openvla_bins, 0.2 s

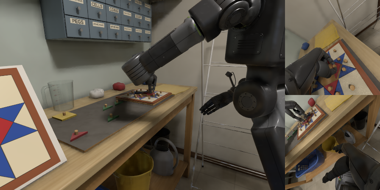R 358 74 913, -71 58 -40, -36 20 91, 96, tips 15 -12 123, 21 106 124, 4 106 125, -13 107 122, -28 104 102. L 58 -27 1041, 1 97 26, -53 23 -82, 2, tips 15 -33 124, 16 -57 125, 6 -44 69, -10 -41 61, -21 -40 55. Base. Camera 305, -1 -97 -26

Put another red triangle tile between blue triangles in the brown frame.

128 128 128 128 128 128 255 128 128 128 128 128 128 128 128 128 128 128 128 128 128 128 128 129 128 128 128 128 0 128 128 128 128 128 128 128 128 128 128 128 128 128 128 128 128 128 128
